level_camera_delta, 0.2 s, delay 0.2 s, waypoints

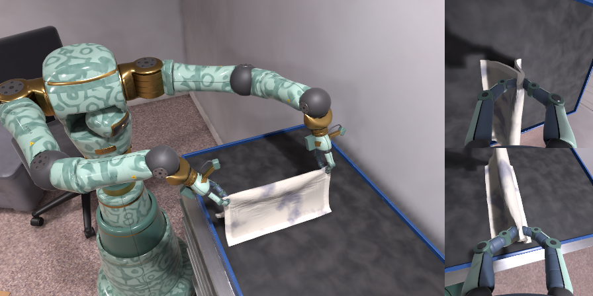R 0 571 481, 74 68 1, 19 -19 -96, 1, tips 0 -6 94, 0 6 94. L 238 571 568, 24 93 -28, 30 -34 -89, 1, tips 0 7 94, 0 -5 93. Camera 1646, -1 66 75, 100 2 0

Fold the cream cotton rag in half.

R507483480494506485499t500525480i500468469 L507483480486500488499t500475480i500532467
